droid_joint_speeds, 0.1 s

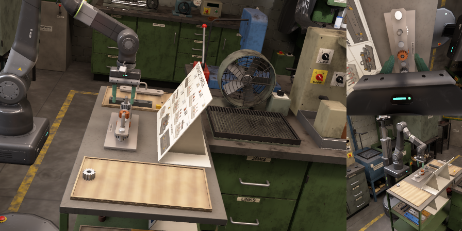R joints -7 21 95 0 64 96, 475 -17 150, 0 0 -100, -100 -2 0, 56. Torso joints 480. Base. Camera 540 -1416 737, 9 91 -41, 99 -3 13

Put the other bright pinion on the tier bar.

[0.33, -0.07, 0.04, 0.01, 0.02, -0.50, 0.49, 0.000, 0.000, 0.000, 0.00]
